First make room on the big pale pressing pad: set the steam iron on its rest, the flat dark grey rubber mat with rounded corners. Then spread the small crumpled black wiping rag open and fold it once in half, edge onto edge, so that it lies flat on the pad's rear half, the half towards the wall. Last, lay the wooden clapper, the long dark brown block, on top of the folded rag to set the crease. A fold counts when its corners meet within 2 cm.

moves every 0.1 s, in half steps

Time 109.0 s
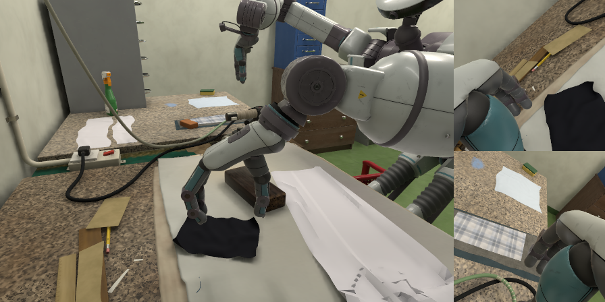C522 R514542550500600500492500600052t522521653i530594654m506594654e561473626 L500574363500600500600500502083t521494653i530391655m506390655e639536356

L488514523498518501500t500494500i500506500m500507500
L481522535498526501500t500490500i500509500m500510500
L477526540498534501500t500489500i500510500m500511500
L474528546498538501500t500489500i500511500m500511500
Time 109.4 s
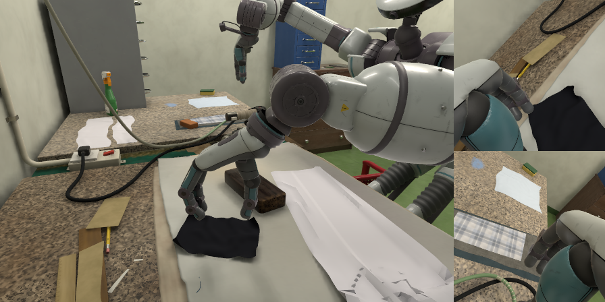C522 R514542550500600500492500600052t522521653i530594654m506594654e561473626 L496579371499600499598501481061t521483653i530401655m506402655e634539358

L473528549498538501500t500490500i500511500m500511500e462512518
L473528549498538501500t500491500i500505500m500505500
L474528546498536501500t500498500i500505500m500505500
L478530541500532500500t500497500
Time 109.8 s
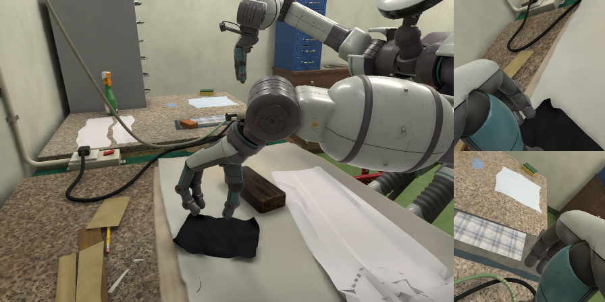C522 R514542550500600500492500600052t522521653i530594654m506594654e561473626 L490584381498600498589501455044t522475653i530410655m506411655e626542363

L482530532500528500500t500499500m500501500
L489534521500518500500t500492499i500506499m500503499
L493538511500508500500t500498500i500501500m500501500
L499540503m499500500
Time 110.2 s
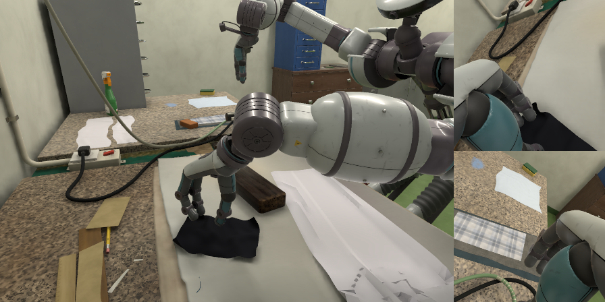C522 R514542550500600500492500600052t522521653i530594654m506594654e561473626 L488592384498600498584501445036t522470653i529414654m506413654e621547366

L498534501m500499500e505510501
L500522500m500499500
hold
hold
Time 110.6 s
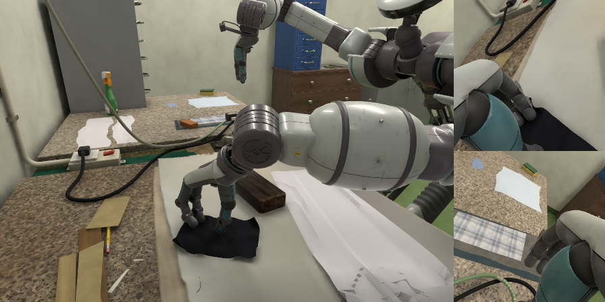C522 R514542550500600500492500600052t522521653i530594654m506594654e561473626 L488596385497600498584501446039t521471653i530413655m506412654e622548366

L500500500
hold
hold
hold
L500500500
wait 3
L500502500
hold
L502504499
hold
hold
Lt500501500
hold
Lt500502500
L498502501t500505500i500497500m500497500
L497502502t500509500i500493500m500494500
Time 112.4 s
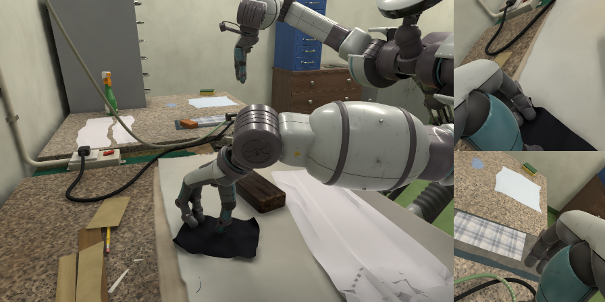C522 R514542550500600500492500600052t522521653i530594654m506594654e561473626 L488596385498600498584501446042t521473653i530411655m506411654e622548366

L495502503t500514500i500490500m500491500
L495502503t500517500i500489500m500490500
L495502503t500519499i500489500m500489500
L495502503t501518499i500491500m500490500
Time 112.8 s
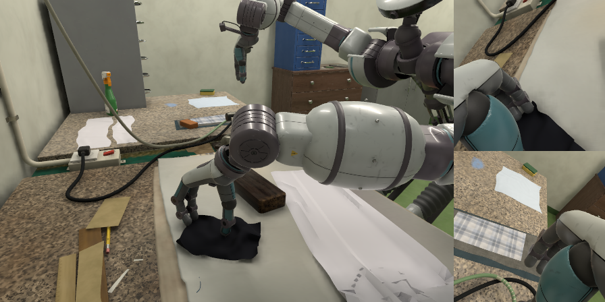C522 R514542550500600500492500600052t522521653i530594654m506594654e561473626 L487596385498600498584501446074t521492653i530397655m506398654e621548367

L495502503m500494500
L494500501501500502500
L494500501t500498501i500501500m500501500
L495502503t500488502i500506500m500503500
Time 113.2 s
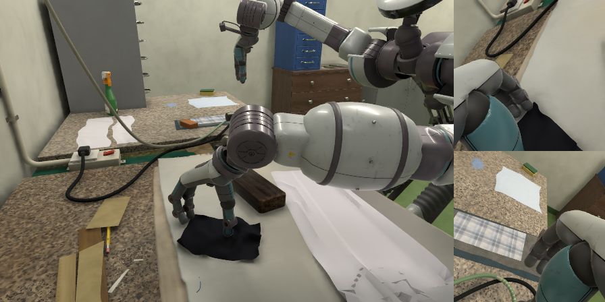C522 R514542550500600500492500600052t522521653i530594654m506594654e561473626 L486596386497600499584502446085t522500653i530395655m506394654e620549368

L495502503t500478501i500511499m500506499
L493502504t501472500i500514499m500508499
L493504504t501479499m500507499
L494504506t500489499i500507500m500508500
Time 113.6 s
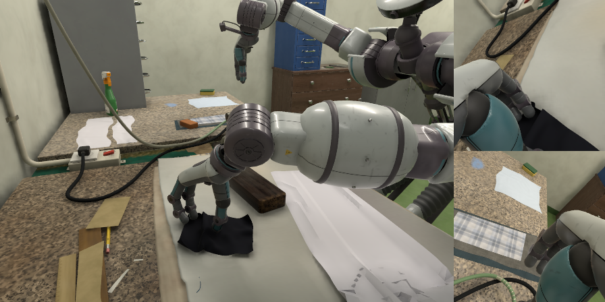C522 R514542550500600500492500600052t522521653i530594654m506594654e561473626 L485596386497600498584501446049t522475653i530409654m506403653e618548368

L494504506t499507500i500493501m500499501
L494502506t499514500i500488501m500493501
L495502503t499519500i500485500m500489501
Lt500518499m500492500
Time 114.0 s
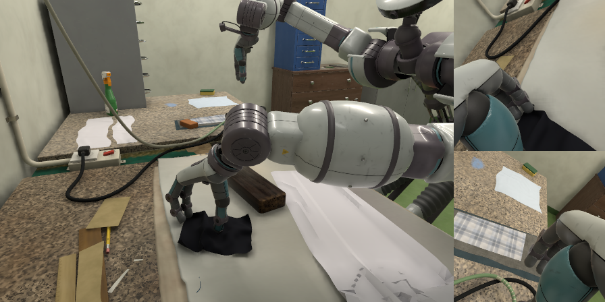C522 R514542550500600500492500600052t522521653i530594654m506594654e561473626 L484596387497600498584501446072t521489653i530397655m506396655e618548369

Lt500513499i500495500
Lt501508499
Lt501503500
Lt500498501
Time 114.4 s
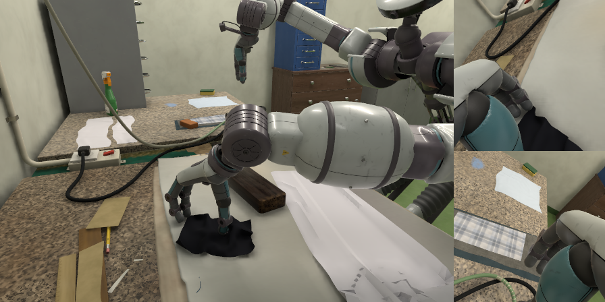C522 R514542550500600500492500600052t522521653i530594654m506594654e561473626 L484596387497600498584502446085t522499652i530394655m506394654e618549369

Lt500493501
Lt500492501
Lt500492500
L499504503498500501500t500494500
